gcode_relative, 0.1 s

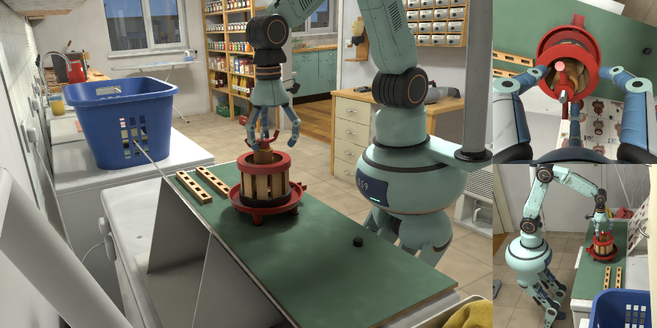R 434 73 205, 0 0 -100, 19 98 0, 85, tips 0 -53 147, 42 25 147, -43 25 147. Base. Camera 809 881 473, -33 -88 -34, -93 37 -6

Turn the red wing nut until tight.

G91 G1 X1.0 Y1.0 Z0.0 A0.0 B0.0 C-3.9 S70.6
M100 (thumb) 0.0 2.9 0.0
